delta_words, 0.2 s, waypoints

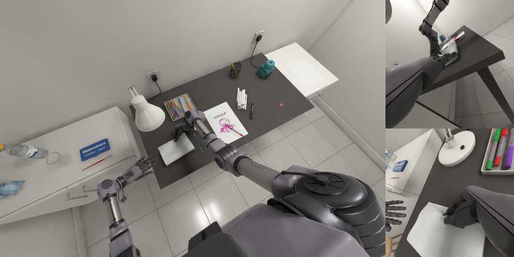R -116 832 244, -37 42 -83, -62 55 55, 0, tips 14 40 125, 21 50 126, 5 49 126, -11 47 121, -28 46 108. L -304 865 38, 22 95 21, -69 30 -65, 29, tips 56 -104 75, 30 -143 97, 5 -153 102, -20 -145 97, -44 -122 85. Base. Camera 1615, 0 93 36, 100 0 0

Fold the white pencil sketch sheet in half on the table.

R right 1 down 1 near 1 tipaway 0t502518494i499489496m500494497r500500500l499503501 L right 15 up 20 near 5 tipnear 1 cw 7 tipleft 1t500500500i500500500m500500500r500500500l500501501 B500500500
